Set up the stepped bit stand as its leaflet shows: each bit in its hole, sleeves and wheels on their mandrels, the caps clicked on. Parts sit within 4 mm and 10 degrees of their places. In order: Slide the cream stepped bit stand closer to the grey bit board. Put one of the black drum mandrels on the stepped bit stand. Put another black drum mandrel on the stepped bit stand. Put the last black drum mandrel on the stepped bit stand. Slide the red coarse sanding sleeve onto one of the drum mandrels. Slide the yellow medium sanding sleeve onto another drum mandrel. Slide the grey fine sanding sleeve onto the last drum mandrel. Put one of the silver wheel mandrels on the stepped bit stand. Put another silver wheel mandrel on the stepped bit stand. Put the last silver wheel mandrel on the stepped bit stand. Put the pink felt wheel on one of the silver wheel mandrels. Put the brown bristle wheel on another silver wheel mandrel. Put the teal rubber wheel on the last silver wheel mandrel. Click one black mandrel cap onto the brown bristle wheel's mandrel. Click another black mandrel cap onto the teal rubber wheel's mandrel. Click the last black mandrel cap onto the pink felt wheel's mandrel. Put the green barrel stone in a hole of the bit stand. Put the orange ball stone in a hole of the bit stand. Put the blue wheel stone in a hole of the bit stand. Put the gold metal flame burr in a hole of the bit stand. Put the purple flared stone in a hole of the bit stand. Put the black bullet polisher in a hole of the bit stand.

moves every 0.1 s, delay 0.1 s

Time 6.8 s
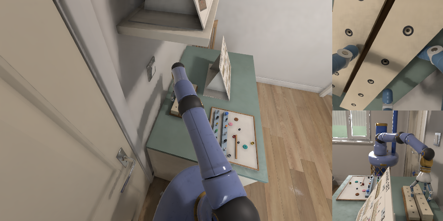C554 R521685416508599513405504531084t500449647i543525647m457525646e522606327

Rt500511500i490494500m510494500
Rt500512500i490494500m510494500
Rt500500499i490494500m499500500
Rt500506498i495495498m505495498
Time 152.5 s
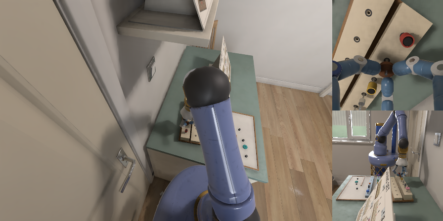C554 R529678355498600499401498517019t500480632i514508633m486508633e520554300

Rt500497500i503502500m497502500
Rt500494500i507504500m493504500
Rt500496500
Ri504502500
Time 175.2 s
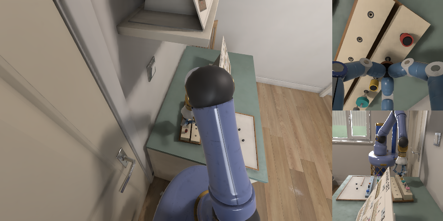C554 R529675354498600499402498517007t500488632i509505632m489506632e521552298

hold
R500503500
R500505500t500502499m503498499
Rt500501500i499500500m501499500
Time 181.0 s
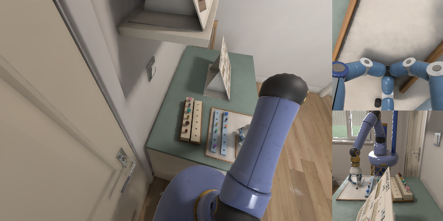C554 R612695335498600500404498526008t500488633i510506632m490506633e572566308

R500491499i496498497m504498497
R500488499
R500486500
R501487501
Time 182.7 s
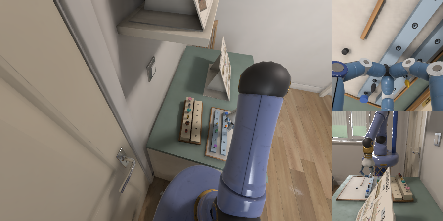C554 R585676350498600500403498524007t500488632i510506632m490506632e547554304

R454489525500498501500
R454488525i497497498e474501501
R455488525500498500500
R454489525
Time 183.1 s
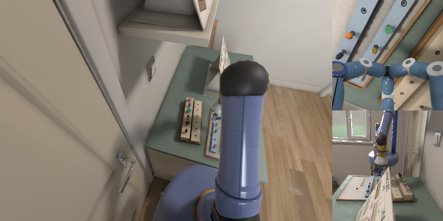C554 R564670361498600499402498521007t500488632i510505632m490506632e536555305

R454490524500499501500
R454492525500498501500
R456495524
R463501520500498500500e482513507
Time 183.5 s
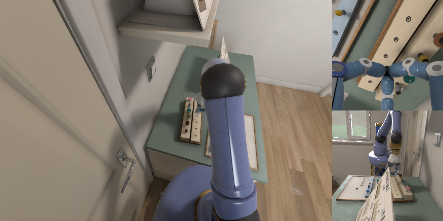C554 R544667372498600499402499518007t500488632i510505632m490506632e527558306

R472507515e485513507
R483510509e492510506
R494511504501500501500e498507504
R499509501
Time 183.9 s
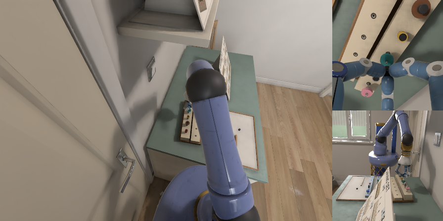C554 R533670378499600499401499517007t500488632i510505632m490506632e523563309

R500506500
Rm502497498
hold
hold
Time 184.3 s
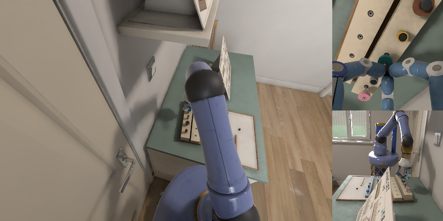C554 R533672378498600499401498517007t500488632i510505632m490505632e523564310

R501500500
R503502502
R503503502
R502504501
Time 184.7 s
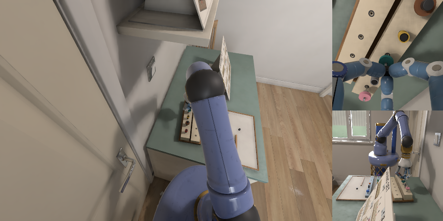C554 R534672378498600499401498517007t500488632i510505632m490505632e523564310

R501504500
R500503500
R500503500
hold
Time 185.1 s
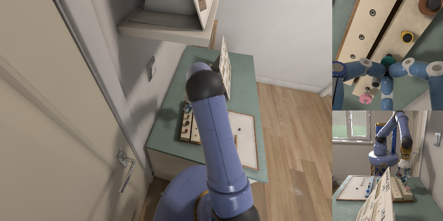C554 R534674379498600499401498517007t500488632i510505632m490505632e523565311

R500501499
R500501499
R500501500
R500502500
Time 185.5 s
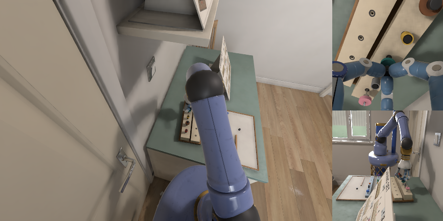C554 R534675378498600499401498517007t500488632i510505632m490505632e523565311

R500503500
R500503500
R500502500
R500502500
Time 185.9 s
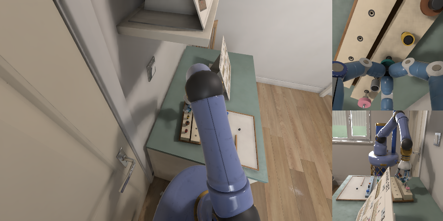C554 R534676379498600499401498517007t500488632i510505632m490505632e523566312

R500503500
R500499500
hold
hold
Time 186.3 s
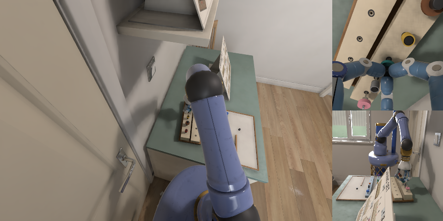C554 R534676378498600499401498517007t500487632i510505632m490505632e523566312

hold
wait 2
R500497500
R501495500
hold
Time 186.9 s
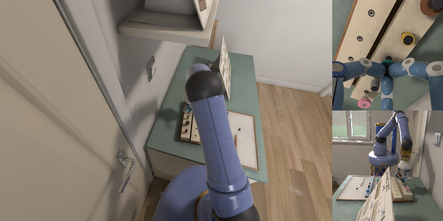C554 R534675379498600499401498517007t500487632i510505632m490505632e524565311

hold
hold
R500502499
R500504499i498498498m502499499
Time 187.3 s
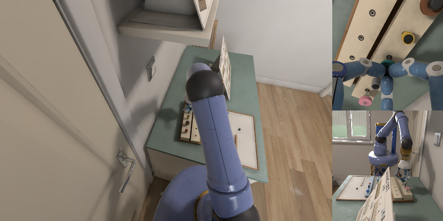C554 R534675379498600499401498517007t500487632i510505632m490505632e524565311

R500504500t500501500i499499500m501500500
Rt500499500i501500500m499500500
Rt500498500i501501500m499500500
Rt500498500i502501500m498501500
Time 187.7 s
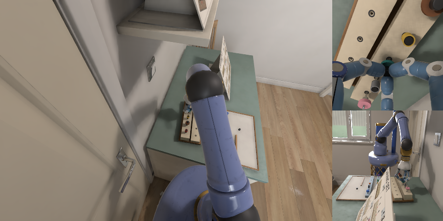C554 R534676378498600499401498517010t500486632i511506632m489505632e524566312

Rt500497500i502501500m498501500
Rt500495500i505503500m495503500
Rt500496500i505503500m495503500
hold
hold
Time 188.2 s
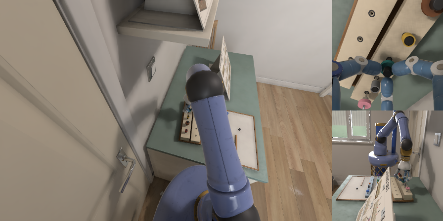C554 R534676378498600499401498517020t500481633i516508632m484508632e524566312

R500498500m499501500
R500491500i500501500
R502484499
R513483495500502500500
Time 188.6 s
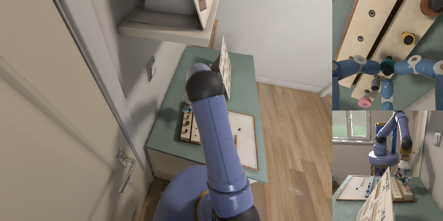C554 R534673378498600500401498517023t500480633i517509632m483509632e524564310

R526487492500504500500t500499500i501501500m499501500
R538494489500505500500
R546500486500506500500
R549504484499506500500e519496501
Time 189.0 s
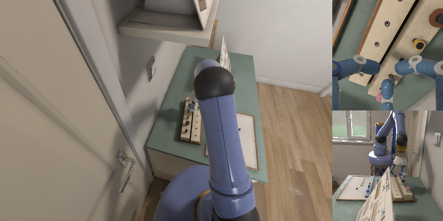C554 R547669374498600500403498523024t500480633i517510632m482510632e532559308

R549506483499506500500e518499502
R549509483500507500500
R550510484500507500500
R550510484500506499500
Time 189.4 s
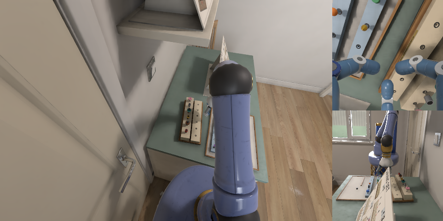C554 R569673367497600500406497533025t500480633i517510632m482510632e541559310

R549510484500506499500
R548510483500507500500e524507505
R548512483500507500500
R549515484500506499500
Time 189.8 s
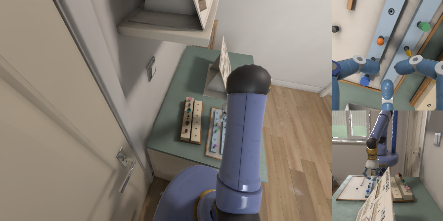C554 R591677360497600500409497542025t500480633i517510632m482510632e553562312

R546518485500506499500
R537519488500505500500
R528520491500504500500
R516517495
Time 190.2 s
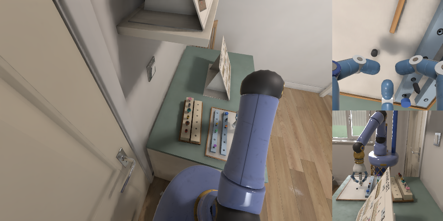C554 R609686354497600500413498550025t500480633i517510632m482510632e565569314

R506513499
R501507500
hold
hold
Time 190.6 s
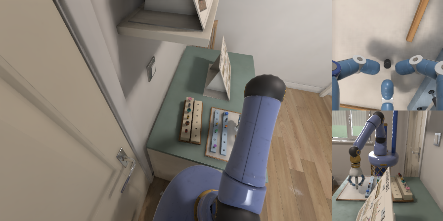C554 R612690353497600500414498550025t500480633i517510632m482510632e567572315

hold
R499505500
R500510500
R500510500
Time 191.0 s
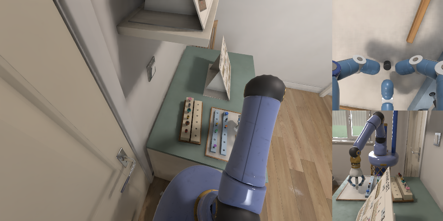C554 R612693353497600500414498551025t500480633i517510632m482510632e567573315

R500508500
R500505500e498505503
R500503500
hold
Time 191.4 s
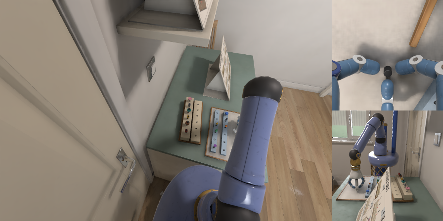C554 R612695353497600500414498551025t500480633i517510632m482510632e567575316

R500500500
Rt500503500i498499500m502499500
R500500500t500505500i496497500m504498500
Rt500505500
Rt500504500i496497500m504498500
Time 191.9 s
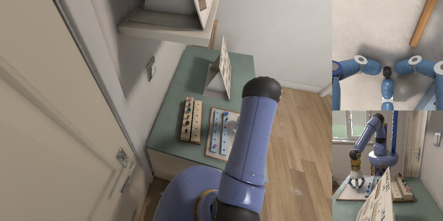C554 R612695353497600500414498550019t500483633i515509632m484509632e567575316

Rt500504500i496498500m504498500
Rt500504500i496498500m504498500
Rt500504500i496498500m504498500
Rt500504500i496498500m504498500
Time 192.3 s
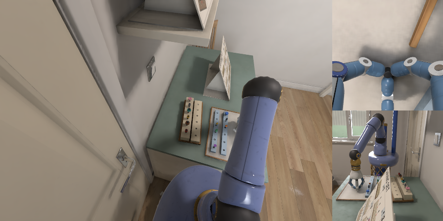C554 R612695353497600500414498550009t500488633i511506633m488507632e567575316

Rt500501499i498499498m502499498
Rt500502497i496498496m504497496
hold
R500497500m504498497
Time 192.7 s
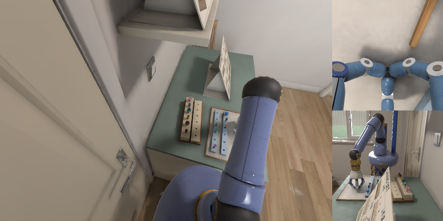C554 R612695353497600500414498550007t500489632i510506632m489506632e567575316

R500494500
R500491500i497498498
R500488499
R500486499
